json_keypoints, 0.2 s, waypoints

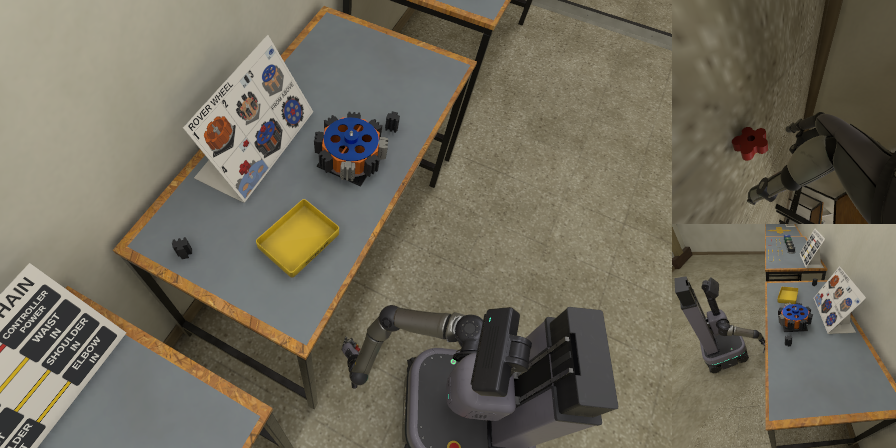R 431 -222 64, -37 -61 -69, 85 -52 0, 61, tips 13 -10 103, 13 89 104, 5 37 66, -9 34 56. Base. Camera 459 376 2104, 5 -49 -87, -99 -11 1
{"arm": {"points": [475.4, -148.2, 147.3, 396.1, -201.1, 64.0, 465.0, -243.0, 63.9], "thumb": [12.5, -10.2, 103.2], "index": [13.0, 89.2, 103.8], "middle": [4.7, 36.8, 65.5], "ring": [-8.5, 34.1, 55.8]}, "base": [0.0, 0.0, 0.000]}

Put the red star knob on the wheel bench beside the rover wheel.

{"arm": {"points": [475.6, -147.3, 145.5, 399.5, -202.1, 62.2, 461.9, -240.1, 62.1], "thumb": [12.5, -1.2, 104.2], "index": [13.0, 85.2, 104.8], "middle": [4.7, 36.3, 62.7], "ring": [-8.5, 34.1, 55.4]}, "base": [-0.1, 0.0, 0.000]}
